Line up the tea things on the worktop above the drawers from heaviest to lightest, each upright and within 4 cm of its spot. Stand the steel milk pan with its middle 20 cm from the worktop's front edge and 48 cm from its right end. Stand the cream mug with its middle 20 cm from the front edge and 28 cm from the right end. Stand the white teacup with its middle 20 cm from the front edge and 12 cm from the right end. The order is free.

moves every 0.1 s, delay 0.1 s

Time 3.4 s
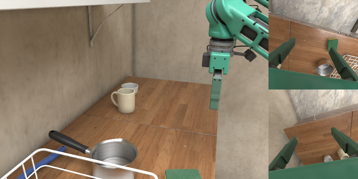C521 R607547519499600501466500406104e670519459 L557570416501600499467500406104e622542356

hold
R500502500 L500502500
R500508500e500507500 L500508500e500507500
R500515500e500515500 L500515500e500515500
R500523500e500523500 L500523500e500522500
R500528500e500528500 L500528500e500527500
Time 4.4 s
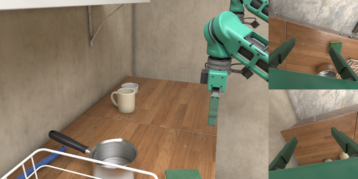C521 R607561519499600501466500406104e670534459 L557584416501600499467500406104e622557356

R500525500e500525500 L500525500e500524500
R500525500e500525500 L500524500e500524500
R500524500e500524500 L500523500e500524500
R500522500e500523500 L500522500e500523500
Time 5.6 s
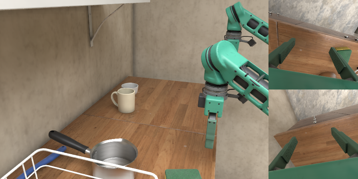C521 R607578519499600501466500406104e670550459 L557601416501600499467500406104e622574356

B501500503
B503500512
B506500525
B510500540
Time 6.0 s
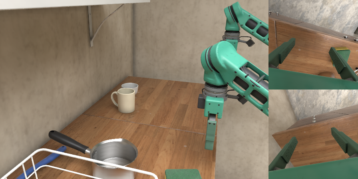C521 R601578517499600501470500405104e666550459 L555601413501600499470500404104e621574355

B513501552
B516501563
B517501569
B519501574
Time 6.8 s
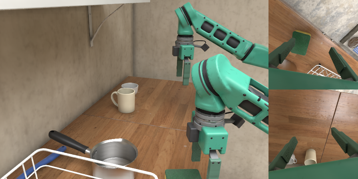C521 R544578484499600500506500400104e629550455 L539601370501600500507500400104e622574342

B512501550
B509501538
B506500524
B503500510
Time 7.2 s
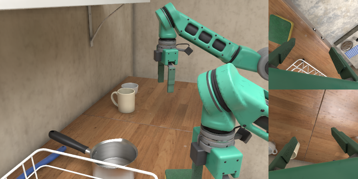C521 R526578466499600500520500402104e611550448 L537601352501600500521500402104e624574335

hold
hold
hold
hold
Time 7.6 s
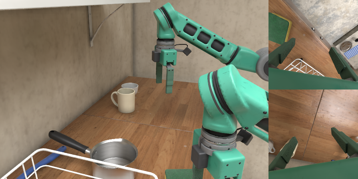C521 R526578466499600500521500402104e611550448 L537601352502600500521500402104e624574335

hold
R500500503
R500500506500501501500
R500501513500502501500
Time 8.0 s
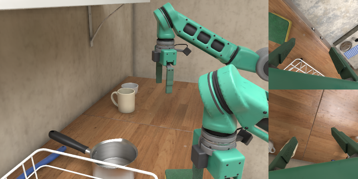C521 R526578467498600500520500402104e611551448 L537601352501600500521500402104e624574335

R501502518500503502500
R501502526500504503500
R500501533500506504500
R499503541500507504500
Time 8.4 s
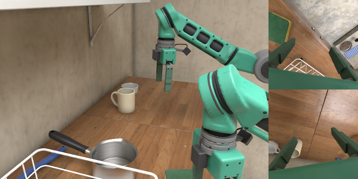C521 R526579474495600500516501401104e611552450 L537601352501600500521500402104e624574335

R498504546500508505500e497508514
R497505549501508506500e497505515
R496505550501508506500
R494506550501508506500
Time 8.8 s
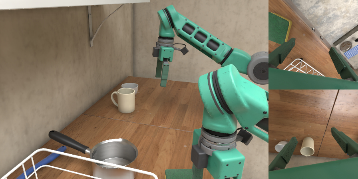C521 R525581494488599501504502400104e609556457 L537601352502600500521500402104e624574335

R492506549500508506500
R490506548500508506500
R488506548501508506500
R484507547501509506500
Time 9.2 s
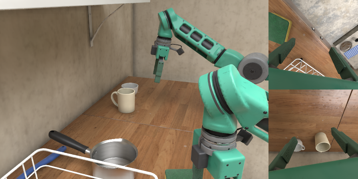C521 R522583511482598502495501400104e606558463 L537601352501600500521500402104e624574335

R479509545501509506500
R474511542501508506500
R470512539501508506500
R467514536500508506500
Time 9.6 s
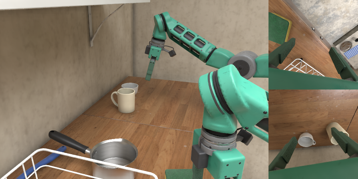C521 R512587530474597505482501402104e599557473 L537601352501600500521500402104e624574335

R466515534500508506500
R468517529501506505500
R472517522501504503500
R478516514501502502500
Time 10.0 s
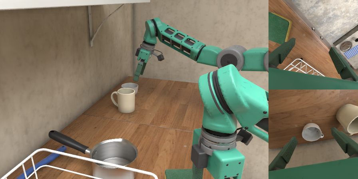C521 R501592541470595508474500403104e593554479 L537601352501600500521500402104e624574335

R482513509
R487510504
R492507501
R496504500
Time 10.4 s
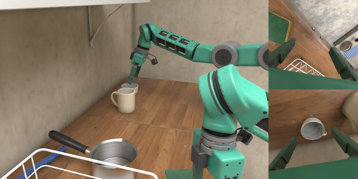C521 R495597544469595508473500404104e588550482 L537601352501600500521500402104e624574335

hold
hold
hold
R499502501
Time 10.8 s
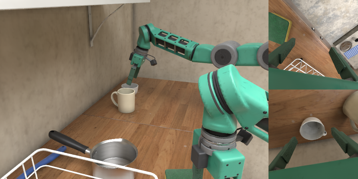C521 R495598544469595508473500404104e588550482 L537601352501600500521500402104e624574335

R499504501
R497508502
R496512502
R494517503
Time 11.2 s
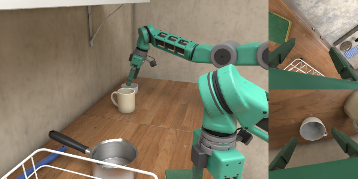C521 R494601545469595508473500404104e587550483 L537601352501600500521500402104e624574335

R493520503
R493524503
R493523503
R494520503
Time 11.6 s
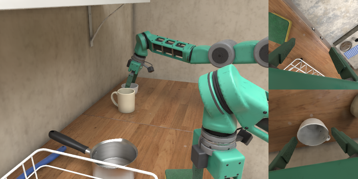C521 R491608546469595508473500404104e585549484 L537601352501600500521500402104e624574335

R494516502
R496510501
R498507500
R499503500
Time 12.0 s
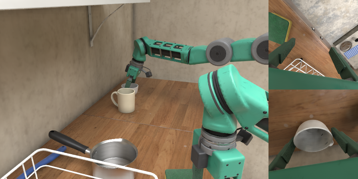C521 R489614547469595508473500404104e583547485 L537601352501600500521500402104e624574335

hold
hold
R500500500500500500477
hold
hold
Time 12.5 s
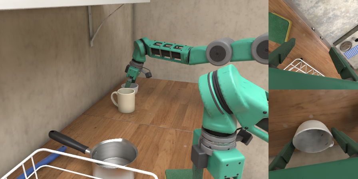C521 R489614547469595508473500404104e583547485 L537601352501600500521500402104e624574335

hold
hold
hold
hold
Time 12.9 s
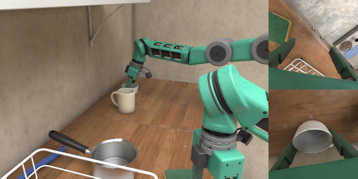C521 R489614547469595508473500404086e583547485 L537601352501600500521500402104e624574335

hold
R500499501500500500494
hold
hold
hold
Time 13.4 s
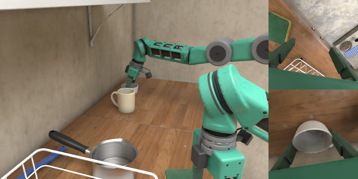C521 R489614547469595508473500404086e583547485 L537601352501600500521500402104e624574335

hold
hold
hold
hold
hold
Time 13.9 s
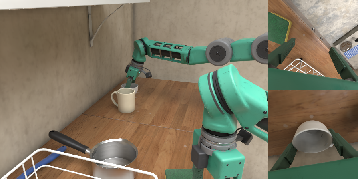C521 R489614547469595508473500404085e583547485 L537601352501600500521500402104e624574335

hold
hold
R500497500
R501494500
R503488501
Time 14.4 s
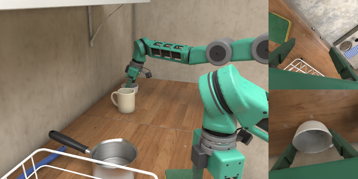C521 R489614547469595509473500404085e583547485 L537601352501600500521500402104e624574335

R506484503
R514481505500501500500
R521481508500502500500
R530483511500504500500
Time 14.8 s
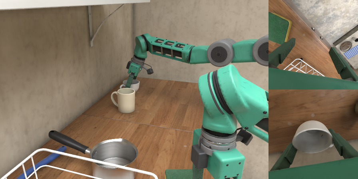C521 R493607548468594509472500404085e587550484 L537601352501600500521500402104e624574335

R536486515499506499500
R541488517499508499500
R541491517500508500500
R542494517500508500500
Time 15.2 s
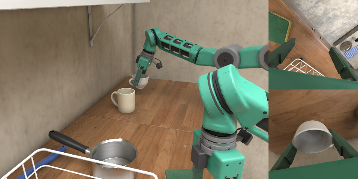C521 R507602554470595511465500406085e595556484 L537601352502600500521500402104e624574335

R542497518500508500500e522510499
R542498519500508499500e520508499
R541499519500508499500e520508499
R541499518500508500500e519509500
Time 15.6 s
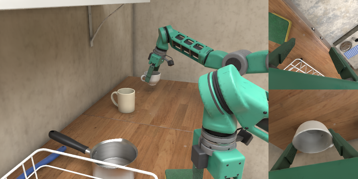C521 R521601560471595514456500410085e602559483 L537601352501600500521500402104e624574335

R542499518500508500500e519508500
R542500518500508500500e518507500
R542501518500508499500
R541501519500507500500
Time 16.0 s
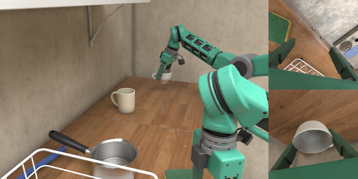C521 R537601566472595517447500415085e609563483 L537601352501600500521500402104e624574335

R541502519500507500500
R541505519500507500500
R539508518500506500500
R533514515500504500500
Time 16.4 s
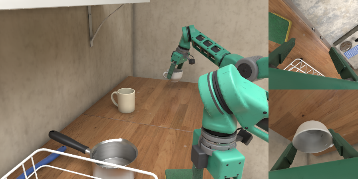C521 R553602574474595520439500421085e615565483 L537601352501600500521500402104e624574335

R525518512
R515520507
R508518504
R503514502
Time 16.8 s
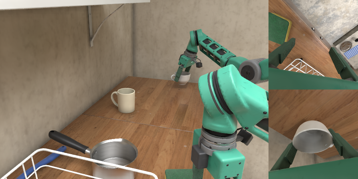C521 R564609579475595520436500423085e620568483 L537601352501600500521500402104e624574335

R502510501
R500506500
R500504500
R499503500
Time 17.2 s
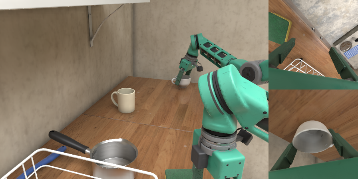C521 R565613579475595521436500423085e620568483 L537601352501600500521500402104e624574335

R500502500
hold
hold
hold
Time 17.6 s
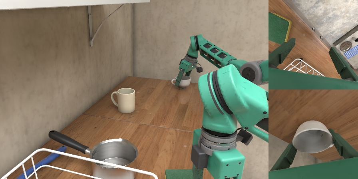C521 R564614579475595521436500423085e620569483 L537601352501600500521500402104e624574335

R500500501500500500518
hold
R500500500
hold
hold
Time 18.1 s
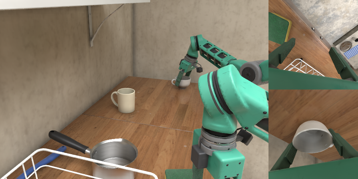C521 R564614579475594521436500423090e620569483 L537601352501600500521500402104e624574335

hold
hold
hold
R500498500
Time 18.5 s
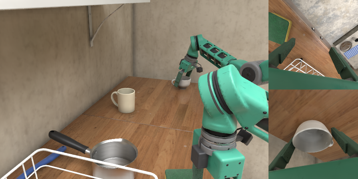C521 R564614579475595521436500423104e620569483 L537601352501600500521500402104e624574335

R501495499
R503487497
R506479495
R507472495
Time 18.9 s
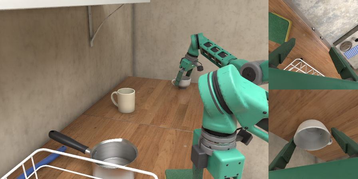C521 R565610578475594521436500423104e621568482 L537601352501600500521500402104e624574335

R507470495
R506475495
R504481496
R503490498
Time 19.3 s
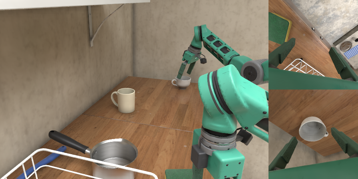C521 R568600576475594521436500423104e621567482 L537601352501600500521500402104e624574335

R501495499
hold
hold
hold
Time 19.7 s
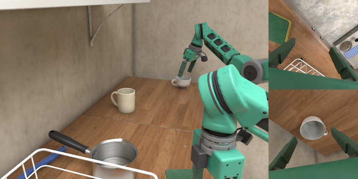C521 R568599576475595521436500423104e621567482 L537601352501600500521500402104e624574335

hold
hold
R499498498
R497496496
R493493491
